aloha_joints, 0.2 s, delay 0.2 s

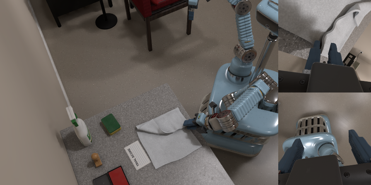R joints -32 13 -10 59 -18 115 15, 425 -202 961, 0 0 -100, 0 -100 0, 94. L joints 37 -22 -21 85 24 79 21, 263 543 944, 73 -4 -69, 69 -5 73, 20. Torso joints 254. Camera 166 1154 2188, 26 -48 -84, -94 -34 -10
[0.645, -0.389, -0.373, 1.483, 0.426, 1.382, 0.369, 0.21, -0.556, 0.226, -0.170, 1.025, -0.316, 2.010, 0.269, 1.00, 0.254]

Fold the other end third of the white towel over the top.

[0.640, -0.375, -0.392, 1.416, 0.410, 1.465, 0.361, 0.21, -0.556, 0.226, -0.170, 1.025, -0.316, 2.010, 0.269, 1.00, 0.254]
